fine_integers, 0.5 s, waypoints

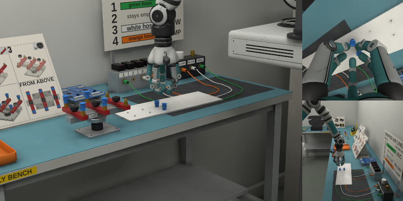R 483 159 960, 0 0 -100, 100 -3 0, 28, tips 0 -22 147, 21 -7 146, 13 18 146, -13 18 147, -21 -7 147. Camera -722 1301 1399, 71 -64 -28, -67 -74 -3
48322,15939,96008,-22551,-21859,-64,2824,0,-2239,14657,2095,-671,14628,1310,1770,14622,-1288,1777,14662,-2128,-734,14669

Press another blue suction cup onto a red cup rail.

48259,16000,94536,-22568,-21867,-43,2896,0,-2175,14621,2158,-657,14643,1283,1727,14618,-1309,1790,14658,-2117,-745,14590
